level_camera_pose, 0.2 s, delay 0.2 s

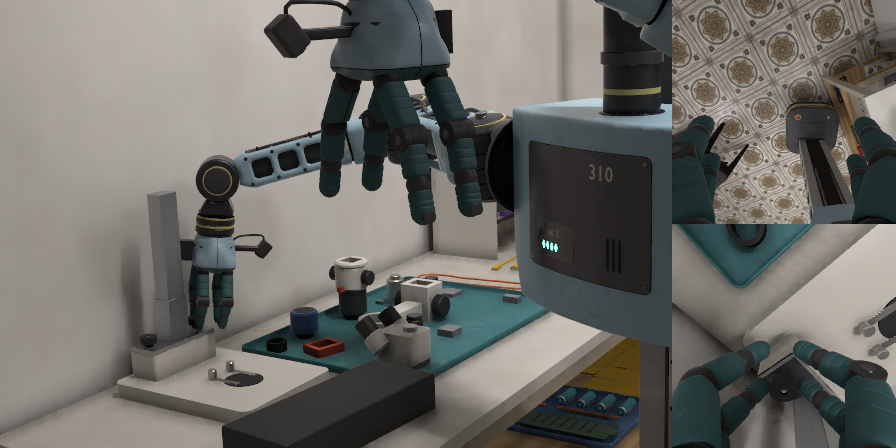R -223 484 1648, -13 99 -4, 27 0 -96, 18, tips 18 -19 130, 19 15 129, -19 20 130, -19 -20 131. L 35 137 770, 0 100 0, -47 0 88, 112, tips 19 66 131, 19 -66 131, -19 -66 131, -19 66 131. Base. Camera 567, -1 20 98, 100 5 0
R444621662487599496527500404018t500500500i500500500m500500500r500500500 L509534443500600500453500588112t500500500i500500500m500500500r500500500 B500500500

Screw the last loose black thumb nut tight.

R442621665494599488590500457031t500495501i500508502m500504500r500496500
